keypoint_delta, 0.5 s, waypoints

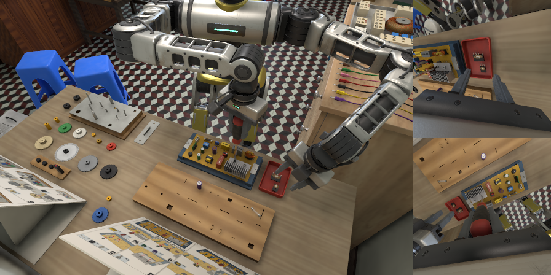R 74 502 436, -1 100 0, -77 -1 64, 29. L 214 623 357, -31 94 15, 64 32 -69, 50. Base. Camera 673, -2 77 64, 100 2 0

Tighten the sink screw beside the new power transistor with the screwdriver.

R500495501484500525519500471 L500500500 B500500500
